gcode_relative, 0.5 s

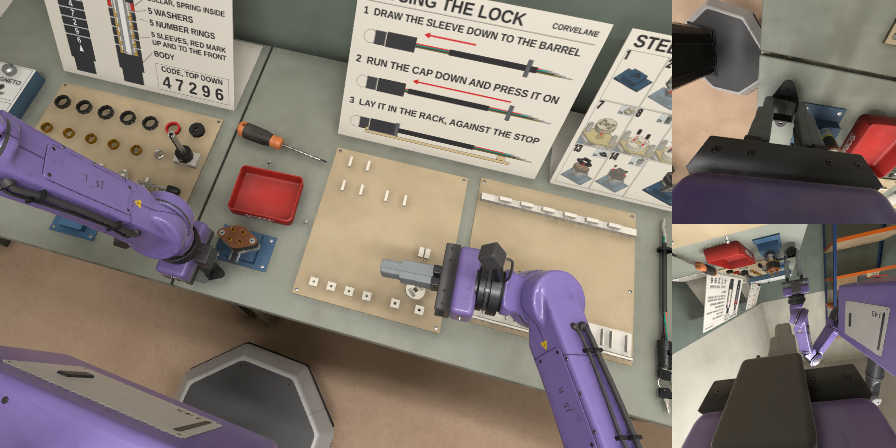R 398 -232 185, -8 97 -21, -100 -8 0, 0. L 330 87 34, -1 0 -100, 100 7 -1, 31. Base. Camera 218 -217 787, 34 13 -93, 34 -94 0

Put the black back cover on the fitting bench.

T2 G91 G1 X0.2 Y0.6 Z-8.2 A0.0 B0.0 C0.0 S20.6
